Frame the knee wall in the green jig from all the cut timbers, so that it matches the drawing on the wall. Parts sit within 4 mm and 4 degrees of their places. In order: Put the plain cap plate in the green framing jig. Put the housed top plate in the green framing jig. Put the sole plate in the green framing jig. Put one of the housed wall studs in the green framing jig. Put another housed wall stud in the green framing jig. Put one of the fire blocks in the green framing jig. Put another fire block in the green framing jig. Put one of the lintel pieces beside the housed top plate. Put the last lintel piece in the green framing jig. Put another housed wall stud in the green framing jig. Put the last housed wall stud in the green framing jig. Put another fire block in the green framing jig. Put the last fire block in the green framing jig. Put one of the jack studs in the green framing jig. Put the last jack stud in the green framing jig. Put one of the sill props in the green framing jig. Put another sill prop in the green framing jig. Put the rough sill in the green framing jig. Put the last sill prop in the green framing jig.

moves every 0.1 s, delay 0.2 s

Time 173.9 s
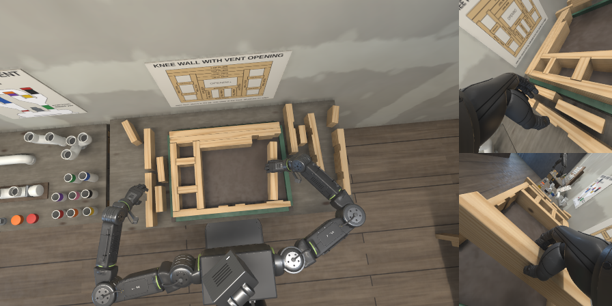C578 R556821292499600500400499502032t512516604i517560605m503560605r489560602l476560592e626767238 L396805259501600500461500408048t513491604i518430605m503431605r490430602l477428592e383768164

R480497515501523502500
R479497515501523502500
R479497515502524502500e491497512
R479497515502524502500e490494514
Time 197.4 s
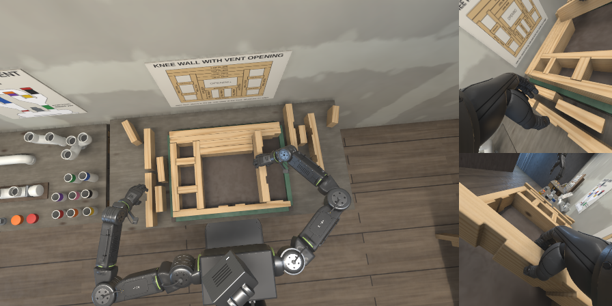C578 R542828299499600492400498491032t512515604i518559605m503560606r491560602l476560592e612764254 L396805258501600500461500408048t513491604i518430605m503431605r490430602l477428592e383769164

R497498502
R498501501502500500500
R499502500
R500503499503500500500
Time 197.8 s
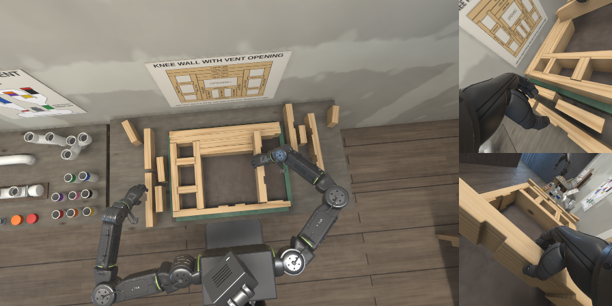C578 R540828299501600493401500490032t514515605i518560605m503560606r491560602l477559592e610763255 L396805258501600500461500408048t513491604i518430605m503431605r490430602l477428592e383768164

R501504498503500501500i499481494l500496499
R501504498504501501500
R501504497504501501500
hold
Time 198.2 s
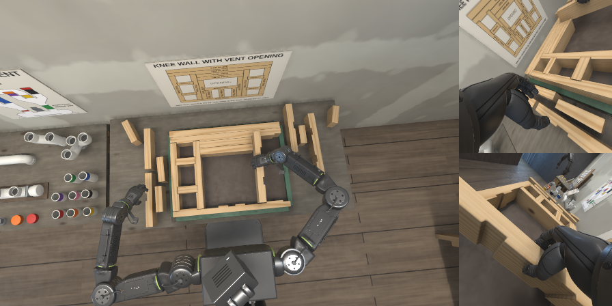C578 R540829299501600496401500490032t514515605i519560605m503560606r491560602l477558592e611764255 L396805258501600500461500408048t513491604i518430605m503431605r490430602l477428592e383768164

R500501499
hold
hold
hold
